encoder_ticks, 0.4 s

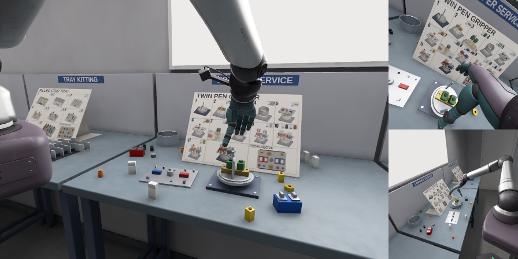R joints 72 64 64 92 -36 33 -25, 567 -178 148, -5 16 -99, 95 30 0, 96, tips 15 -24 117, 21 117 117, 4 119 118, -12 117 115, -28 115 94. Torso joints 786. Base. Camera 35 -445 311, 78 58 -23, 60 -80 1
2871,2777,2774,3093,1641,2419,1761,96,15,-24,117,21,117,117,4,119,118,-12,117,115,-28,115,94,786,0,0,2048

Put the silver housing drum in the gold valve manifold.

2767,2616,2672,3329,1645,2184,1944,96,15,-18,119,21,112,120,4,117,119,-12,117,115,-28,114,96,786,0,0,2048
